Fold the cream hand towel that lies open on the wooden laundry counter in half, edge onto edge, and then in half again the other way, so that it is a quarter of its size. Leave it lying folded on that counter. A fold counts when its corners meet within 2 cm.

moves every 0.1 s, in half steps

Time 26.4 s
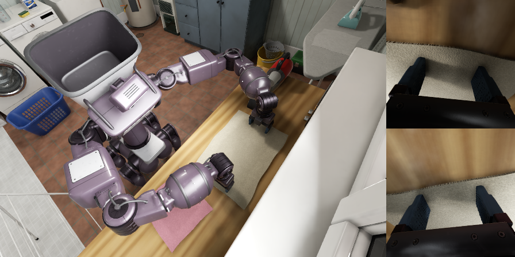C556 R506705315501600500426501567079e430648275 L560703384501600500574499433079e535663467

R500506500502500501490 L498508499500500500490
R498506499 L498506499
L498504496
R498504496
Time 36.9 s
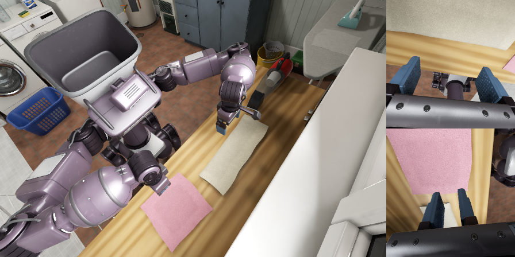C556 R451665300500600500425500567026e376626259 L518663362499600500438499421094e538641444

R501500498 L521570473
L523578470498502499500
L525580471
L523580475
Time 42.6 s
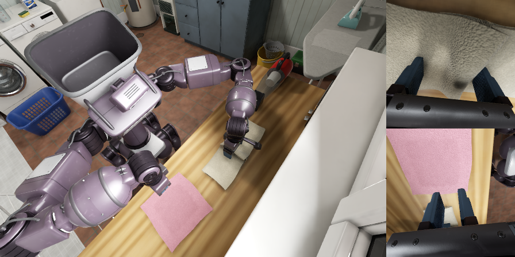C556 R451665300500600500425500567026e376626259 L524702354500600500437500422082e540659439

L502506497502500501490
L502506497499500502490
L504508498499500502490
L504508498500500500490
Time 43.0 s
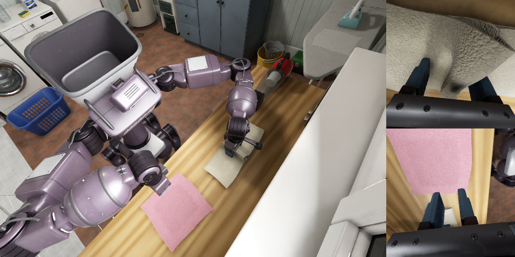C556 R451665300500600500425500567026e376626259 L524702353500600500437500422066e540659439

L502508497500500500490
L501506498500500500490
L503508500502500501490
L504508498502500501490
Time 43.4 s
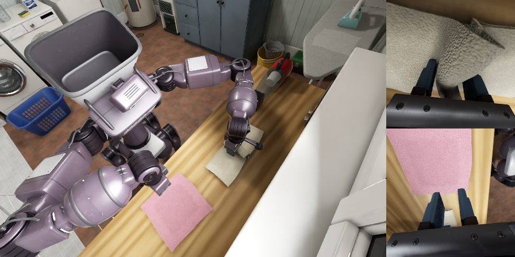C556 R451665300500600500425500567026e376626259 L525702353500600500437500422045e540659439

L502506497500500500490
L502506497500500500490
L504508498500500500490
L504508498500500500490
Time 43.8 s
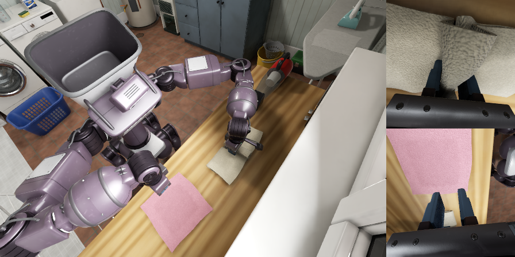C556 R451664300500600500425500567026e376626259 L525702352500600500437500422027e540659439

L503508500502500501490
L503510500502500501490
L503510502501500498493
hold
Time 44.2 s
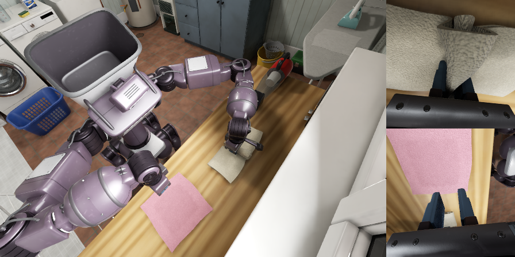C556 R451664300500600500425500567026e376626259 L525702352500600500437500422016e540659438

hold
L500502500500500500500
hold
hold
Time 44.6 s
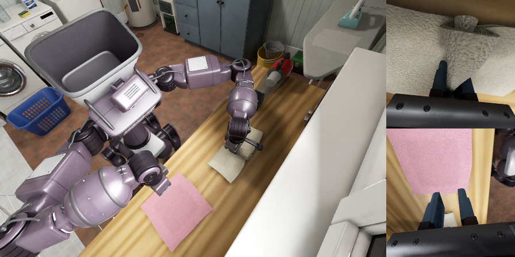C556 R452665300500600500425499567026e376626259 L525701352500600499437499423016e540659438

L502502501
hold
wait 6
L501500498
L498490493499500502500
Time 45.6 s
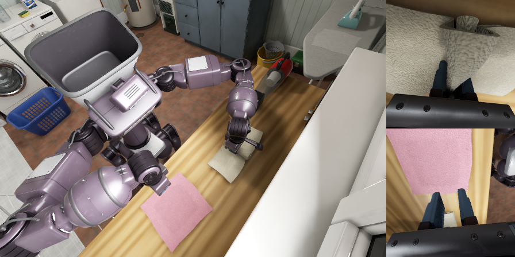C556 R452664300500600500425500567026e375626259 L525701352500600499437500423015e540659438

L490478487498500503500
L482464478496498505500
L477452471495498506500
L470438464492500507500
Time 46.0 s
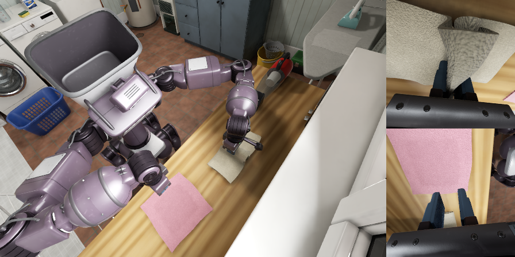C556 R452664300500600500425500567026e375626259 L522694348497600497437495422015e540657435

L465430457492500507500
L463426453491500508500
L461428452491500508497e493472451
L461428452492502507500e491470450
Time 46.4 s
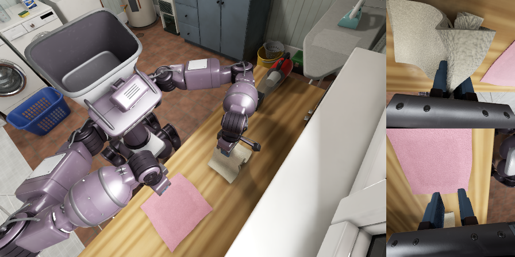C556 R452664300500600500425500567026e376626259 L513676337491599490438486423015e539653425

L460428451492502507500e488472447
L458430449491502508500e486474446
L458434449491502508500
L458446449492502507500
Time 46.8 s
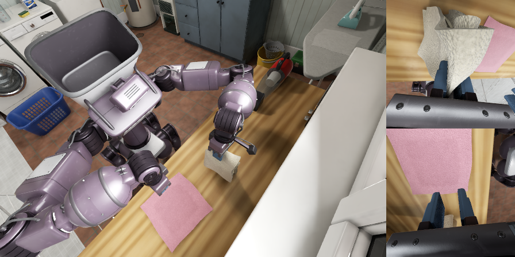C556 R452665300500600500425500567026e376626259 L503661326486598484437478425014e536647413

L460460451493500505500
L464472459495500503500
L472482468496500502500
L485492480
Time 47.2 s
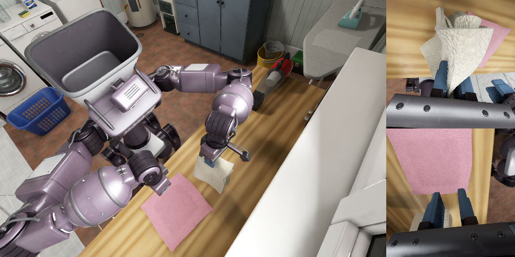C556 R452664300500600500425500567026e376626259 L496655318484597481437475426014e533644403

L495498493499500502500
hold
hold
hold
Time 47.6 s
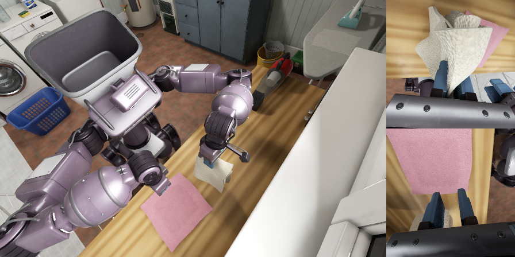C556 R452665300500600500425500567026e375626259 L496655317483597481438475426014e532644402

hold
hold
hold
hold
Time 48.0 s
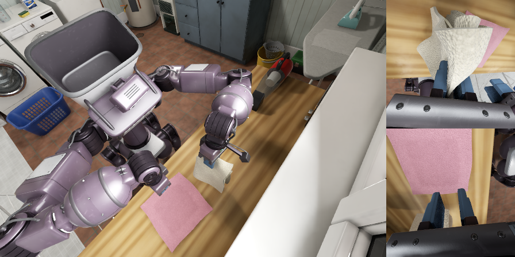C556 R452665300500600500425500567026e375626259 L496655317483597481438475426014e532644402

hold
hold
hold
hold
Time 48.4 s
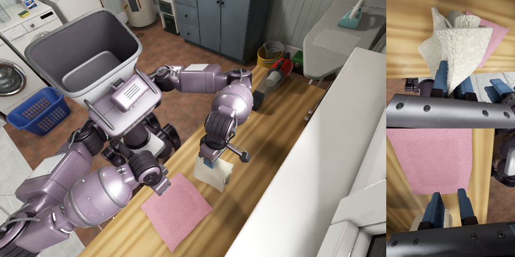C556 R452665300500600500425500567026e375626259 L496655317483597481438475426014e532644402

hold
hold
hold
hold
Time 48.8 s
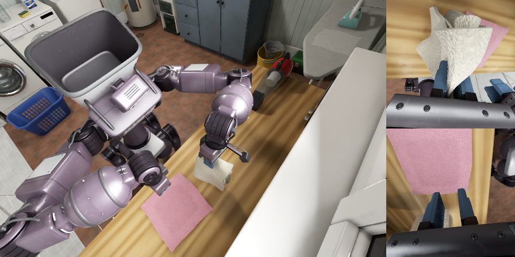C556 R452665300500600500425500567026e375626259 L496655317483597481438475426014e532644402

hold
hold
hold
hold
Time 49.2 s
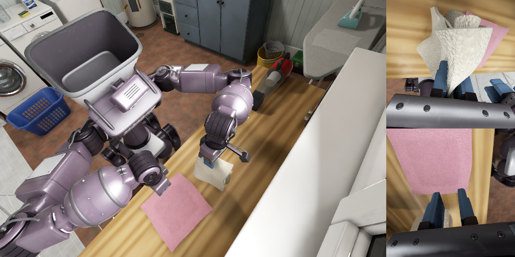C556 R452665300500600500425500567026e375626259 L496655317483597481438475426014e532644402

hold
hold
hold
hold
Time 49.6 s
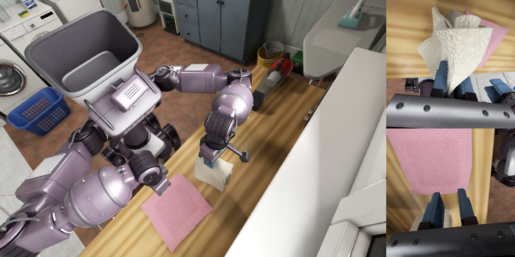C556 R452665300500600500425500567026e376626259 L496655317483597481438475426014e532644402

hold
hold
hold
hold
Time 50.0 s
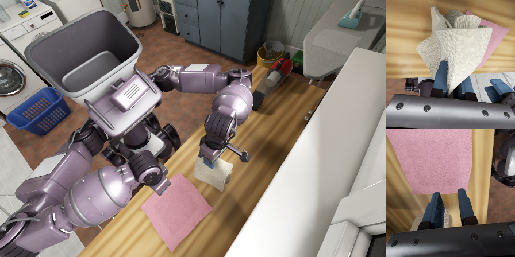C556 R452665300500600500425500567026e376626259 L496655317483597481438475426014e532644402

hold
hold
hold
hold
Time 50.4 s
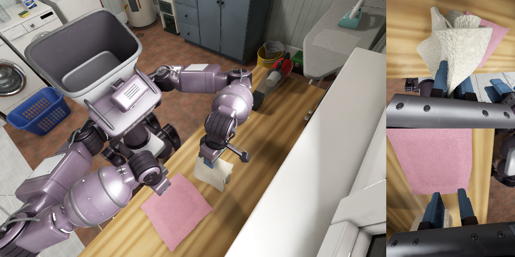C556 R452665300500600500425500567026e376626259 L496655317483597481438475426014e532644402

hold
hold
hold
hold
hold
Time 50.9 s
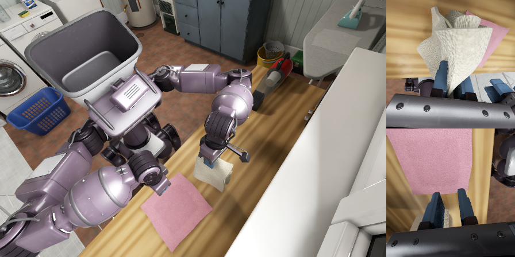C556 R452665300500600500425500567026e376626259 L496655317483597481438475426014e532644402

hold
hold
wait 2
L502502501493500505500
L503502505487500510500
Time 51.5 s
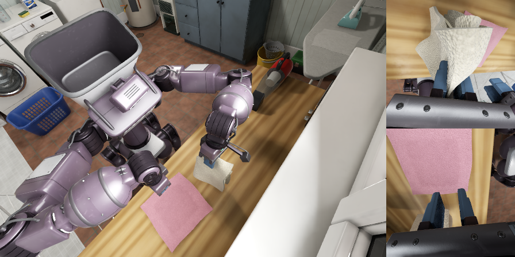C556 R452665300500600500425500567026e376626259 L496655317482596479438473426014e533645403

L507504508482500516500
L507504508478500518500
L507506508476500521500
L508504509474500523500e518536552
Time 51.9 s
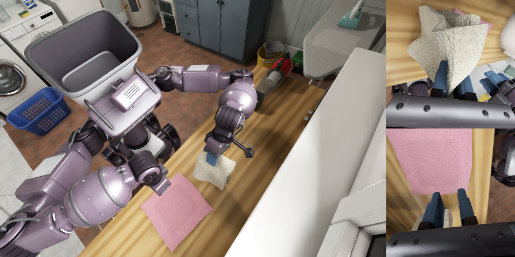C556 R452665300500600500425500567026e375626259 L498657319468587463444451434014e536652411

L510506513471498523500
L512508514471498523500
L516514518473500525500
L518518522474500523500
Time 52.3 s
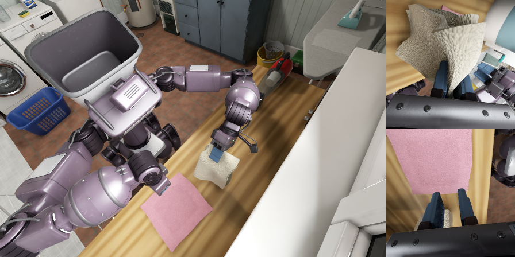C556 R452664300500600500425500567026e376626259 L500658322455573448453431444014e539661424

L520520526473500522500
L523520529473500522500
L533528539481500518500
L544534550489500511500
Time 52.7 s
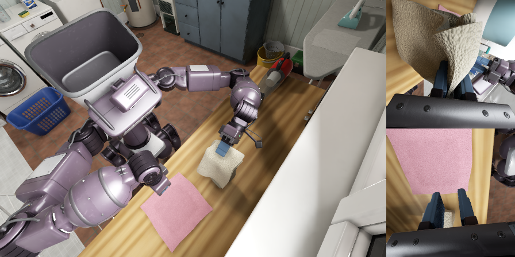C556 R452665300500600500425500567026e376626259 L506664329446555436465416458014e539673439

L550538560492500507500
L552542564e490514581
L555548563500500500500e487502574
L554552560505500497500
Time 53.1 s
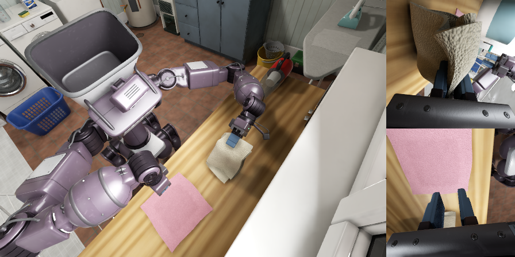C556 R452665300500600500425500567026e375626259 L519674344445552435467414460014e537676456

L553554562508500493500
L550556562508500493500
L550560560511500493500
L548562556513500490500
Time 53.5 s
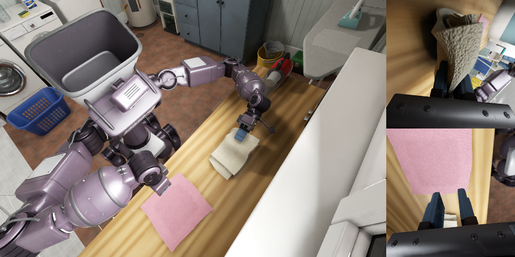C556 R452665300500600500425499567026e375626259 L530687358448559439462419455014e534676468

L540554547513500490500
L532544538510500490500
L522532527509500492500
L515520520
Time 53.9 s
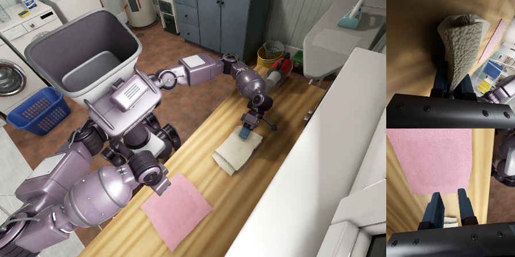C556 R452665300500600500425500567026e375626259 L536695365451566442458425450014e532675474

L508510509
L503504502501500498500
hold
hold
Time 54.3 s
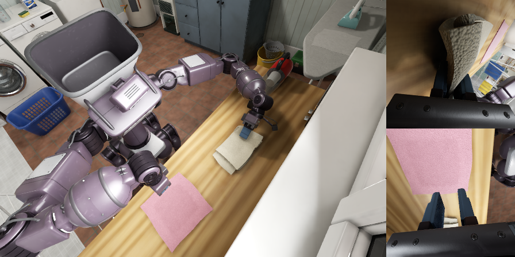C556 R452665300500600500425500567026e376626259 L537696366452567443457425449014e531674475

L500500500503500500500
L500500500501500498526
hold
L499500502500500500500
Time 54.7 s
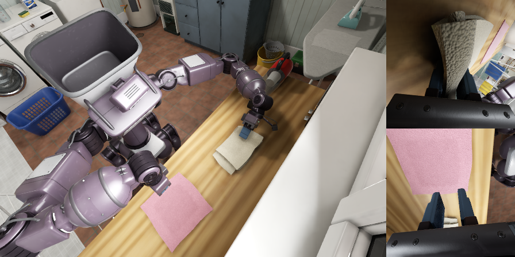C556 R452665300500600500425500567026e375626259 L537696366452567443457426449030e532674475

hold
L500500500
hold
L502498501
L508488509
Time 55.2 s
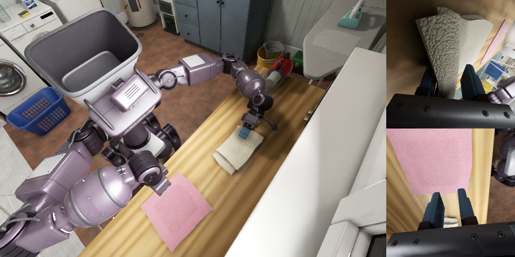C556 R452665300500600500425499567026e375626259 L537696366452567443457426449040e532674475

L518472519e499474512
L528458529
L534452534501500498497
L532464520508500493500
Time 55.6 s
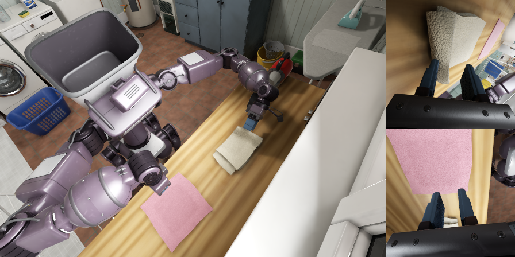C556 R452664300500600500425500567026e375626259 L542688372452567444457426448040e531668478

L527480501516500487500
L524494483522502482500
L523500477526502480500
L521500473526500477497
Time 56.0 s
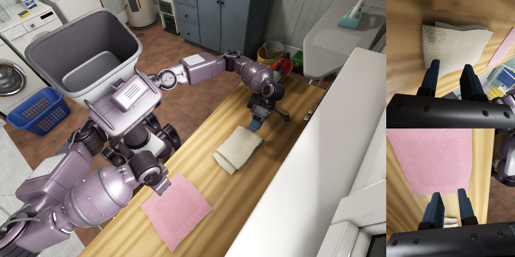C556 R452665300500600500425499567026e376626259 L549686369463582457447443437034e534667470

L521502473524500479500
L519510476523500480497
L516522480521500483500
L509540489511500489497
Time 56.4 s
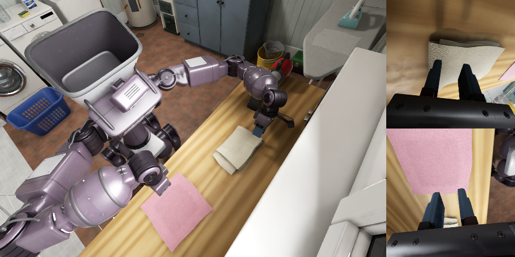C556 R452665300500600500425500567026e376626259 L553689364475592472440462429028e537667459

L502554497
L499550502
L500532500
L500498500e499492502
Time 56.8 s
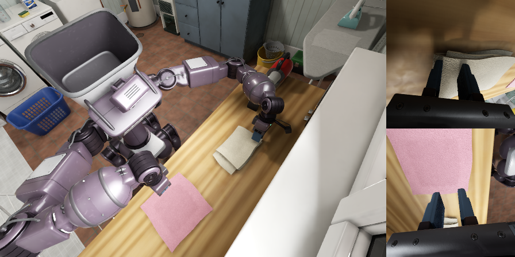C556 R452665300500600500425499567026e376626259 L553698364476593472440463429028e537671459

L500468500
L499442502
L496430502
L490420513
